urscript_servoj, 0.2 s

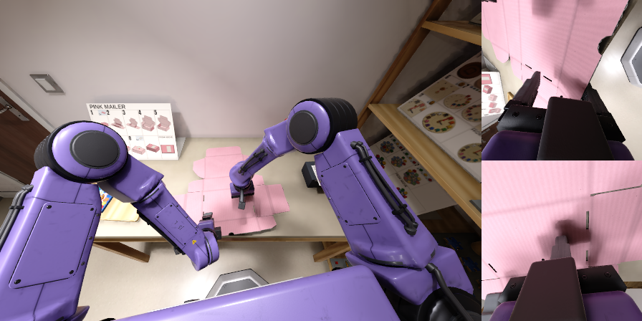R joints 120 -9 21 98 -26 -30 56, 455 -75 17, 0 0 -100, 0 -100 0, 0. L joints 116 -5 35 133 -118 -72 86, 353 70 42, 57 0 -82, -82 1 -57, 81. Torso joints 784. Base. Camera 125 -13 695, 63 -11 -77, -17 -99 0
servoj([2.0881, -0.1539, 0.3648, 1.7123, -0.4497, -0.5173, 0.9829]) # right
rq_move(255) # right
servoj([2.0316, -0.0953, 0.6154, 2.3282, -2.0676, -1.2553, 1.4940]) # left
rq_move(35) # left
set_torso([0.784])
set_base([0.000, 0.000, 0.0000])

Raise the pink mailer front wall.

servoj([2.0805, -0.1567, 0.3623, 1.7100, -0.4513, -0.5148, 0.9820]) # right
servoj([2.0552, -0.0780, 0.6263, 2.3401, -2.0587, -1.2421, 1.4838]) # left
rq_move(79) # left
set_base([0.000, 0.000, -0.0002])
